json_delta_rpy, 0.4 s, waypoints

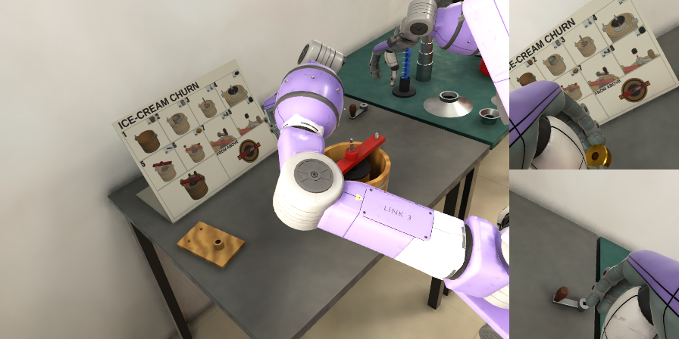R 661 -269 961, 0 0 -100, 97 -26 0, 47, tips 15 16 124, 24 77 125, 7 78 125, -10 40 66. L 626 139 1008, 0 0 -100, -97 -22 0, 19, tips 15 -30 123, 23 -64 125, 5 -64 125, -10 -43 56. Base. Camera -19 678 1557, 66 -44 -61, -64 -76 -14

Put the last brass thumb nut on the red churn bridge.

{"right": {"position": {"x": 0.0, "y": 0.0, "z": 0.1}, "thumb": {"thumb_x": 0.1, "thumb_y": 0.1, "thumb_z": 0.0}, "index": {"index_x": 0.0, "index_y": -0.4, "index_z": -0.1}, "middle": {"middle_x": 0.0, "middle_y": 0.1, "middle_z": 0.0}, "ring": {"ring_x": 0.0, "ring_y": 0.0, "ring_z": 0.1}}, "left": {"position": {"x": -40.7, "y": -146.8, "z": 4.0}, "rotation": {"roll": 0.1, "pitch": 0.0, "yaw": 1.1}, "grip": 0.05, "thumb": {"thumb_x": 1.1, "thumb_y": -21.6, "thumb_z": -7.8}, "index": {"index_x": -1.4, "index_y": 11.1, "index_z": -3.0}, "middle": {"middle_x": 0.1, "middle_y": 10.9, "middle_z": -4.9}, "ring": {"ring_x": 0.0, "ring_y": 0.5, "ring_z": 0.1}}, "base": {"forward": 0.2, "left": 0.0, "turn_left": 0.0}}
